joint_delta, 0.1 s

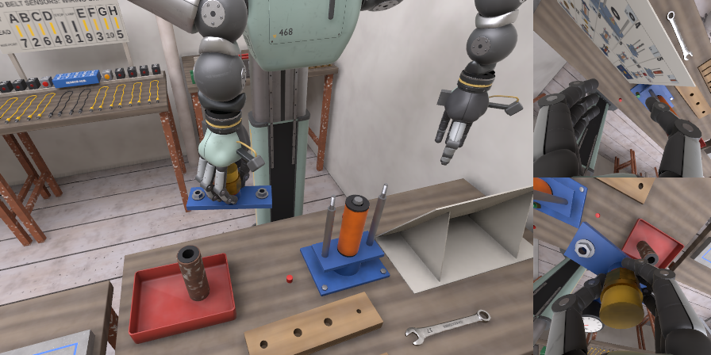R joints 125 46 -130 119 -71 16 -144, 452 -277 338, -7 -3 -100, 51 -86 0, 37, tips 0 -30 145, 23 9 147, 0 25 146, -23 16 146. L joints 122 46 -126 123 -68 11 -63, 448 240 330, 0 1 -100, 71 -70 -1, 69, tips 0 44 145, 23 -42 146, 0 -42 147, -23 -42 147. Torso joints 852. Base. Camera 922 -316 734, -76 19 -62, 26 97 -3

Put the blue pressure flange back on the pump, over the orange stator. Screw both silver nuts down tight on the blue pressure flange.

R504501501498496509496485t500521493i500492497m500486496r500488495 L500499501501500499503499t500500500i500500500m500500500r500500500 B500501501
